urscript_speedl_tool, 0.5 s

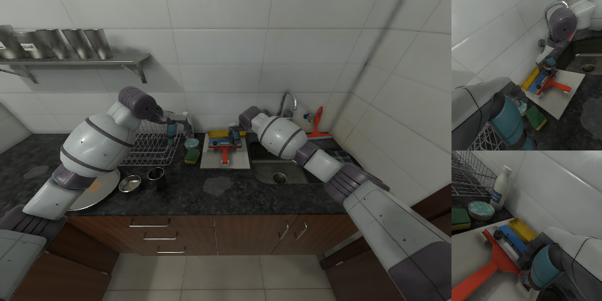R 54 571 710, 1 100 0, -35 1 94, 19, tips 22 40 153, 34 77 154, 9 80 155. L -208 428 548, 0 100 0, -42 0 -91, 87, tips 22 -5 153, 30 -111 155, 6 -112 154. Base. Head 0 42. Camera 645, 0 67 74, 100 0 0

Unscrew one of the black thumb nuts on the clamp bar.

speedl(in_tool([0.002, 0.002, 0.000, -0.01, 0.00, 0.81]), a=5) # right
rq_move(199) # right
set_thumb([0.000, -0.012, 0.002]) # right
set_index([0.001, 0.014, 0.001]) # right
set_middle([0.000, 0.012, 0.002]) # right
speedl(in_tool([0.000, 0.000, 0.000, 0.00, 0.00, 0.00]), a=5) # left
rq_move(69) # left
set_thumb([0.000, 0.000, 0.000]) # left
set_index([0.000, 0.000, 0.000]) # left
set_middle([0.000, 0.000, 0.000]) # left
set_base([0.000, 0.000, 0.000])
set_head([0.00, 0.00])
